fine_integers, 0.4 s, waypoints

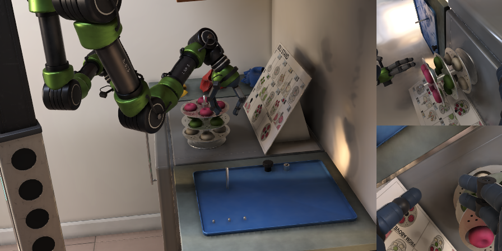R 539 -32 1025, 0 0 -100, -68 73 0, 41, tips 0 -29 145, 12 29 146, -12 29 146. L 345 299 985, 18 -92 -35, 30 39 -87, 126, tips 0 75 145, 12 -74 147, -12 -74 147. Base. Camera -230 -1378 1704, 38 82 -42, 89 -45 -7
53892,-3168,102473,-11507,29188,44,4095,0,-2874,14510,1152,2919,14631,-1151,2944,14634,34509,29905,98542,2169,23362,-15633,12610,0,7518,14543,1151,-7407,14654,-1151,-7407,14654,0,0,0

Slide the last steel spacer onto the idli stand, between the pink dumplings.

56117,-8709,101058,-6907,30624,5,3523,0,-2496,14510,1152,2599,14631,-1151,2624,14634,34507,29891,98548,2180,23357,-15625,12610,0,7519,14542,1152,-7410,14652,-1151,-7410,14652,-2,-1,1
